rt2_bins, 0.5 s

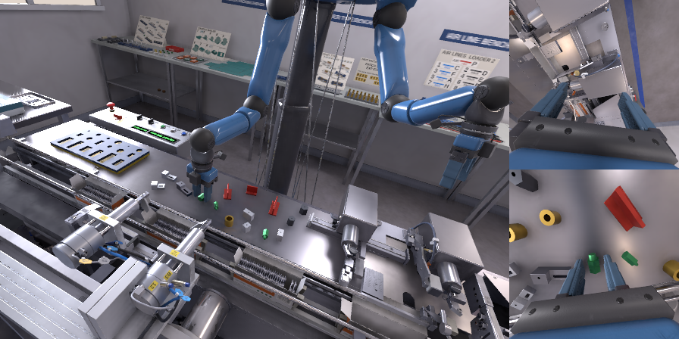R 389 -494 920, 0 1 -100, 67 74 0, 37. L 661 161 1185, 21 -2 -98, -38 92 -10, 94. Base. Camera 1059 -518 1523, -78 23 -58, 20 97 12

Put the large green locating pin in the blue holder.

0 128 129 123 128 128 128 255 128 128 128 128 128 128 0 128 128 128
